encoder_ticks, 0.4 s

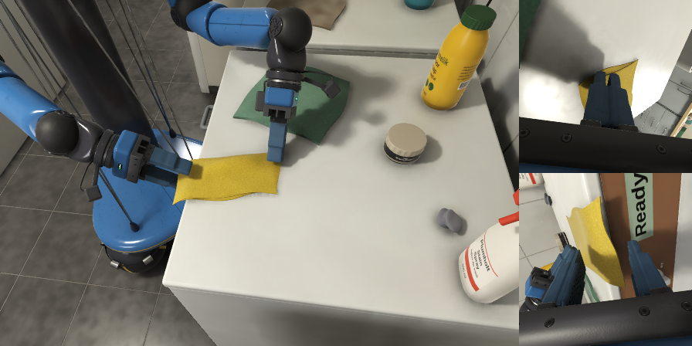R joints -14 -14 111 42 -43 -137, 486 -12 2, 65 63 -42, -30 -30 -91, 51. L joints 7 8 103 34 -85 -141, 573 149 20, 44 -51 -74, 48 -56 68, 3. Torso joints 642. Camera 902 -106 554, -48 31 -82, 60 80 -5
1893,1889,3308,2522,1556,489,51,2126,2143,3220,2438,1076,441,3,642

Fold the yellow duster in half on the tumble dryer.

1880,1907,3300,2503,1557,514,30,2126,2143,3217,2436,1077,440,7,642
